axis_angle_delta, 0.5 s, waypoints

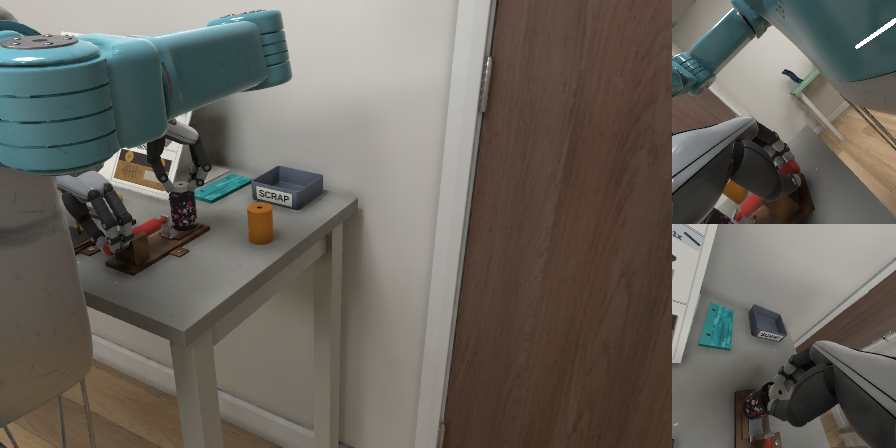R 458 3 893, 0 1 -100, 74 -67 0, 19, tips 14 30 124, 24 64 125, 7 64 124. L 305 6 850, 0 -40 -92, 1 92 -40, 17, tips 15 -31 124, 23 -63 125, 6 -64 125. Base. Camera -216 -665 1277, 78 43 -45, 49 -87 1

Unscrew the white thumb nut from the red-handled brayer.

right position: 0.1 0.0 0.1; rotation: 0.00 0.00 1.00 43.2; gripper: 0.5; thumb: 0.3 1.6 -0.5; index: -0.1 -0.9 -0.2; middle: -0.1 -0.7 -0.2
left position: 0.0 0.0 0.0; gripper: 0.3; thumb: 0.1 -1.0 -0.3; index: -0.1 0.9 -0.3; middle: 0.0 0.4 -0.1
base: 0.0 0.0 0.0
